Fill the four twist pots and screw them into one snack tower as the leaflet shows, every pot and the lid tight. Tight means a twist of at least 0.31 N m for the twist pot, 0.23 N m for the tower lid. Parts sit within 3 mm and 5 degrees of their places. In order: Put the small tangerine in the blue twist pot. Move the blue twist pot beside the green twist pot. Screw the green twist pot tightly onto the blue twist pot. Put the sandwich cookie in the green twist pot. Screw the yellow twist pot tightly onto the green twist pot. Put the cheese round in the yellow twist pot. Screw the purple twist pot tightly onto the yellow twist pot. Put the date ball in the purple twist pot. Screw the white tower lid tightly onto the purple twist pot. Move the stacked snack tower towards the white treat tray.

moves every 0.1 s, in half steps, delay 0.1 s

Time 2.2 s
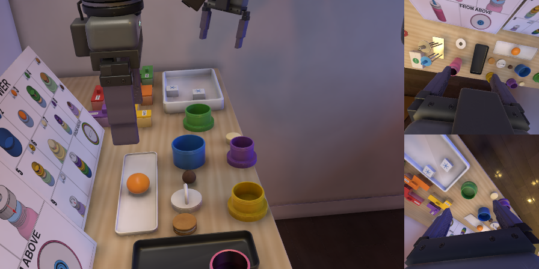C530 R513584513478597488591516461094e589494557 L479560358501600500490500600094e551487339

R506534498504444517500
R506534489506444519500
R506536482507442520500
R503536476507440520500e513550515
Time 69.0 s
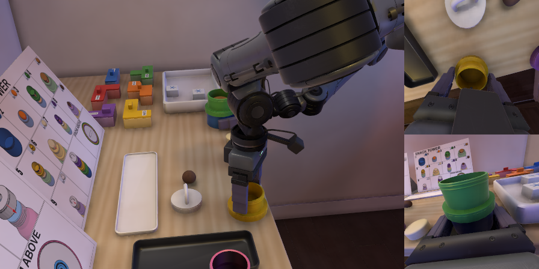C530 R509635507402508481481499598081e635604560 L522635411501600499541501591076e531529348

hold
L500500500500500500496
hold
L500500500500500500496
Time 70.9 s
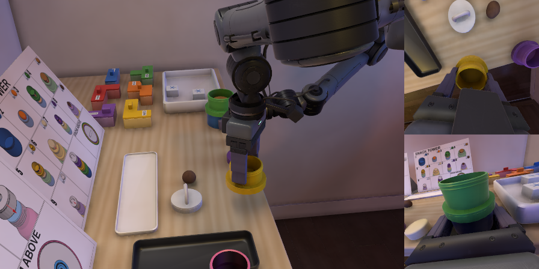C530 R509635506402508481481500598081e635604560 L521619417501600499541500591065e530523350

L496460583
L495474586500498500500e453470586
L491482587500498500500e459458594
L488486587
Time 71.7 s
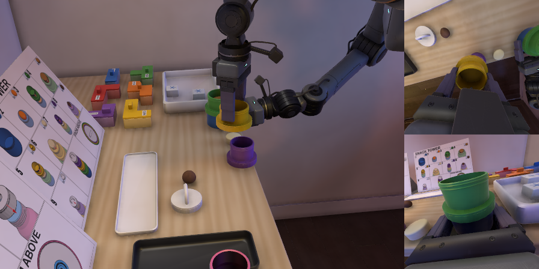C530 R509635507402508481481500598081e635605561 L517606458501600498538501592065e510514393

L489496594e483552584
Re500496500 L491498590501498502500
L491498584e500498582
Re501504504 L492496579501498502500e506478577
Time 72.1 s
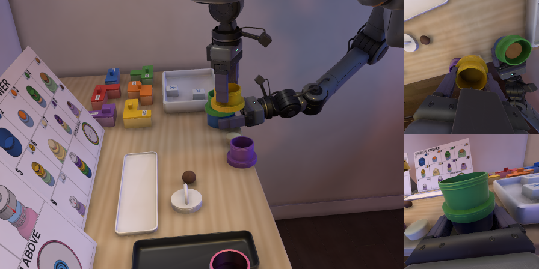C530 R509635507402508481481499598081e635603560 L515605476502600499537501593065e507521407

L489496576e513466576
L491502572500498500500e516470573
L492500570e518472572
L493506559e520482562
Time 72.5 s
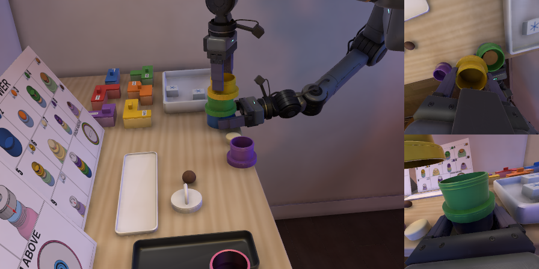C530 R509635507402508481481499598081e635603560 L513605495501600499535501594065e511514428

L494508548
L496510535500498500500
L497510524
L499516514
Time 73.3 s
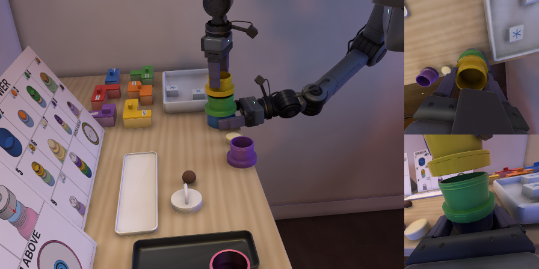C530 R509635507402508481481500598081e635604561 L512610507501600499535501594065e514516438

hold
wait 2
L500502500
L503504500
L503506500
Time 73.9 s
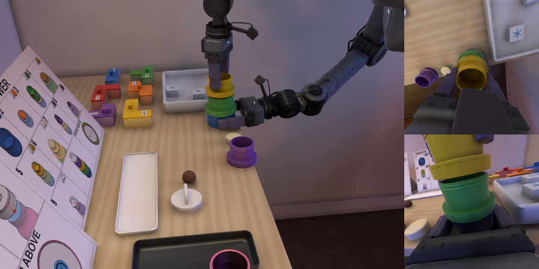C530 R509635507402508481481499598081e635604561 L512611507501600499535501594065e514517438

L501504502
L501502502
hold
hold
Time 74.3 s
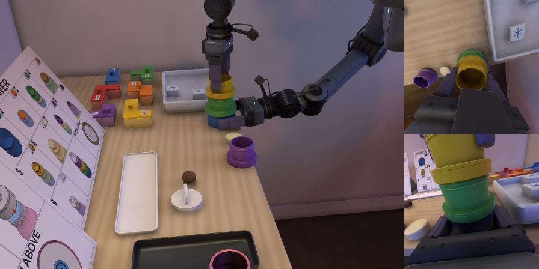C530 R509635507402508481481499598081e635604561 L512612507501600499535501594065e514517439

hold
L500500497
L500502497
L500504497
L502506499
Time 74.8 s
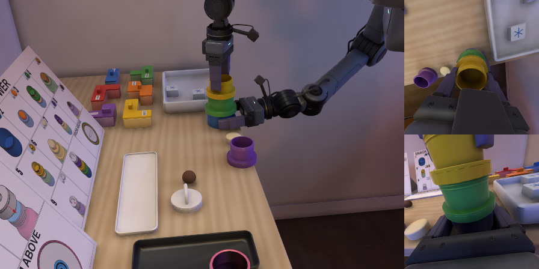C530 R509635507402508481481499598081e635604561 L512612507501600499535501594065e514517438

L500508500
L500510500
L500508500
L500506500
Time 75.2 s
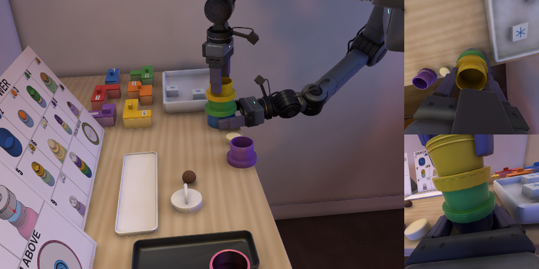C530 R509635507402508481481499598081e635604561 L512614507501600499535501594065e514519438

hold
L500504500
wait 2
L500504500501530502500e503488503
L500504500501558502500
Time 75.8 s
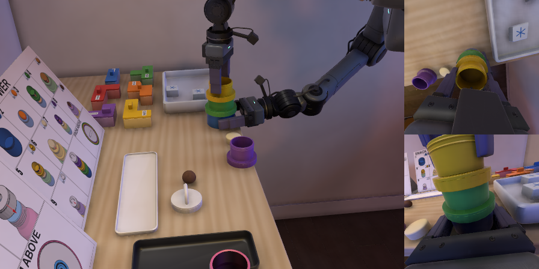C530 R509635507402508481481499598081e635604561 L512614507501600499543500590065e514517439

L500504500500566500500
L502504499500566500500
L502504499500568500500e505478506
L500504497500568500500
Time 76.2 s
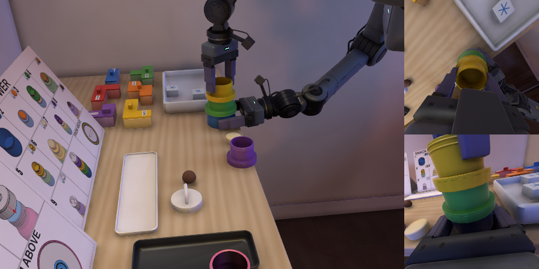C530 R509635507402508481481499598081e635604561 L512614507501600499578500563065e515515439

L500504497500568500500
L500504497498568501500
L500504497498568501500
L500504497500566500500e509478508
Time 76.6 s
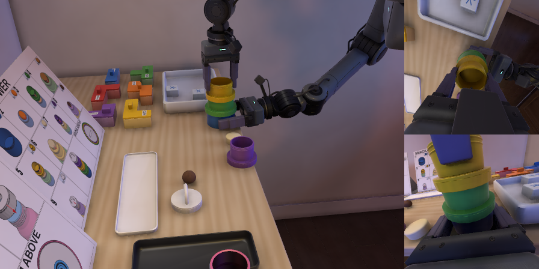C530 R509635507402508481481499598081e635604561 L512614508500600499599501516065e516511441

L500504497500566500500
L500504497500568500500
L500504497500568500500
L500504497498568501500
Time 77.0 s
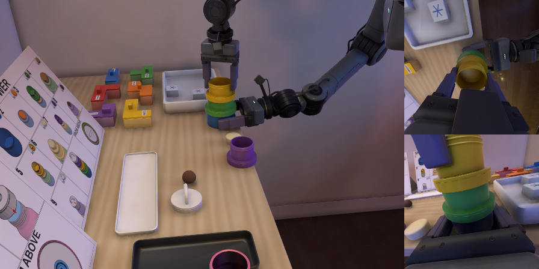C530 R509635507402509481481499598081e635604561 L513614508499600499591500459065e518505442

L500504497498566501500e513478512
L499504498500566500500
L500504500500568500500
L500504500500568500500
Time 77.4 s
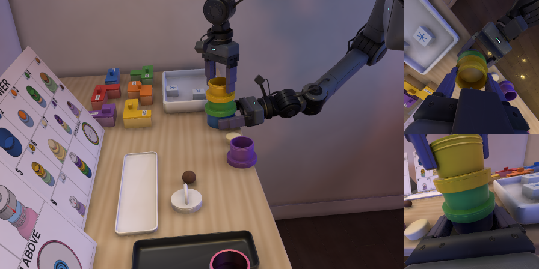C530 R508635507402509481481499598081e635604561 L513614508499600500565500424065e520502444

L500504500500566500500e501498502
L502504499500566500500
L499504498500568500500e499502498
L499504498500568500500
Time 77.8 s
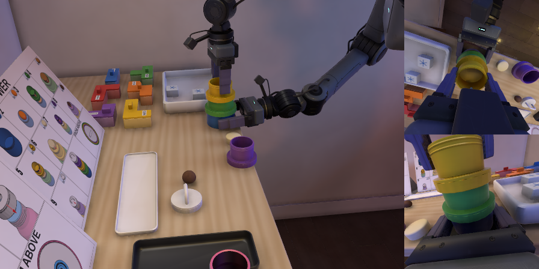C530 R508635507402509481481500598081e635604561 L514614508499600500512501401065e521500445

L499504498500568500500e495506497
L500504500500568500500
L498502501500566500500e500502500
L498502501500566500500
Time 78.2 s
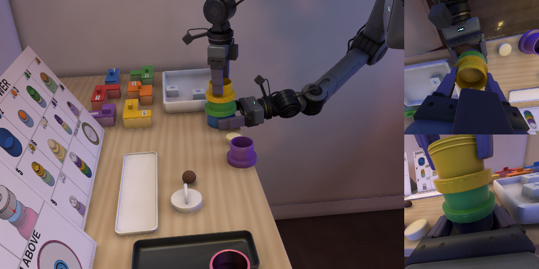C530 R508635507402509481481500598081e635603560 L514614508499600501467500406065e521500446

L499502498500568500500e497504497
L499502498500568500500
L497502500500566500500e501498502
L497502500500566500500e497504500
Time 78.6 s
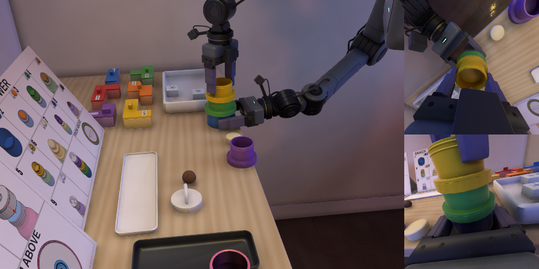C530 R508635507402509481481500598081e635604561 L514614508500600501425501434065e521500445

L497502500500566500500
L498502501500566500500e497504497
L500502500500568500500
L500500500500566500500e500500500
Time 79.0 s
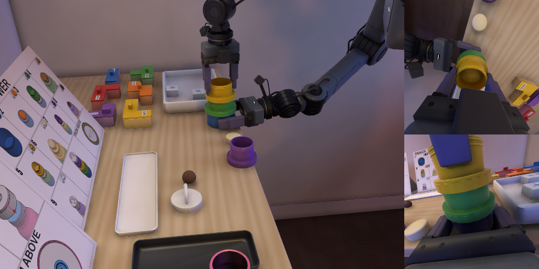C530 R508635507402509481481500598081e635604560 L514615507500600501402501480065e521500445

L500500500500566500500e499502498
L500500500500566500500e499504498
L500502500500566500500e500502500
L500502500500566500500
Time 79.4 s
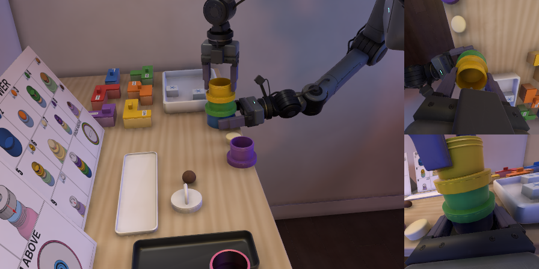C530 R509635507402508481481500598081e635604560 L514615507501600501405500531065e521500445

L500502500500566500500e498502501
L500502500500568500500
L500502500500566500500e497506500
L501502502500566500500
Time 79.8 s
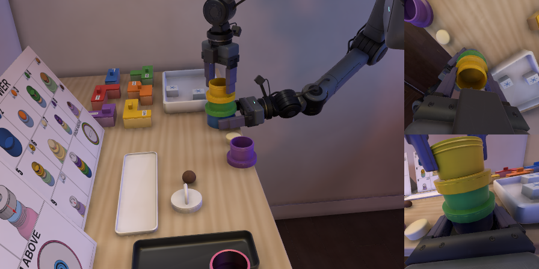C530 R509635507402508481481500598081e635603560 L513615506501600500437500578065e521500445

L501502502500566500500
L501502502500566500500
L501502502500566500500
L501502502500568500500
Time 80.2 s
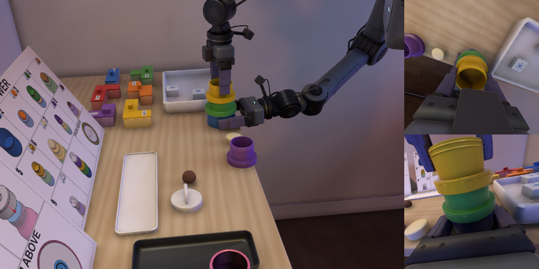C530 R509635507402508481481499598081e635604560 L513615506501600500477500597065e523498447

L500502500500568500500
L500502500500562500500
R500500500500498500500 L500502500500538500500
hold
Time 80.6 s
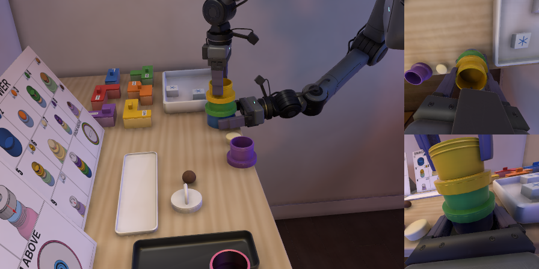C530 R509635507402508482482499598081e635604560 L512615507501600499523500597065e526495449

hold
L502502499500510500500
L502502499500516500500
L502502499500518500500
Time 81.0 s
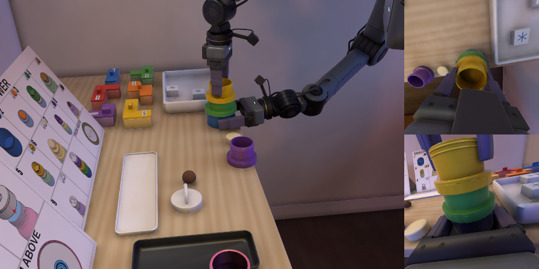C530 R509635507402508482482499598081e635604560 L512615507501600499529500596065e526494450

L502502499500518500500
L500502497500512500500
hold
hold
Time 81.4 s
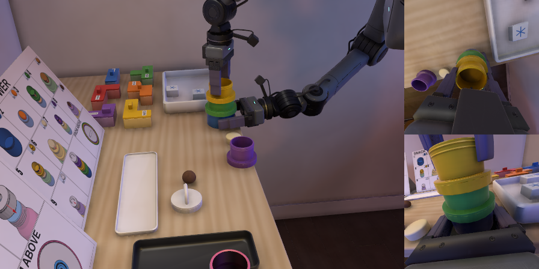C530 R509635507402508483482499598081e635604560 L512615507501600500536500593065e527493450

L500502500497504500517
hold
L500502497500504500500
hold
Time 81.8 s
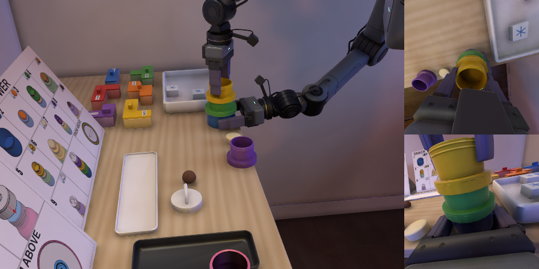C530 R509635507402508483482500598081e635604560 L512615507501600499537500593067e527494451

hold
L500498503
hold
hold
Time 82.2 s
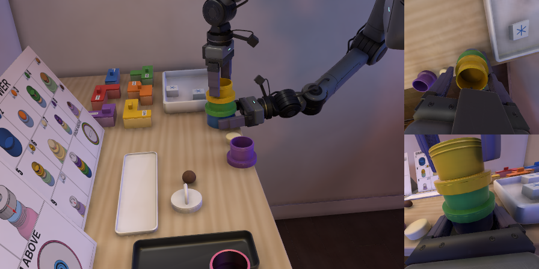C530 R509635507402508481481500598081e635603561 L512615507501600499538500593082e527493450

hold
L500498500500460500500
L500496500500418500500
L499498498500406500500
L500498500500406500500
